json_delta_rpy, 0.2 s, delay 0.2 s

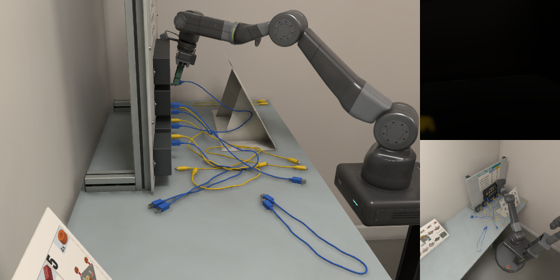R 698 -428 187, 27 -1 -96, 0 -100 1, 15. Base. Camera 713 1088 613, -9 -91 -40, -100 9 2

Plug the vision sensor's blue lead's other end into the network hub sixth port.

{"arm": {"position": {"x": 0.4, "y": 0.1, "z": -0.6}, "grip": 0.01}, "base": {"forward": 0.4, "left": -0.1, "turn_left": 0.0}}
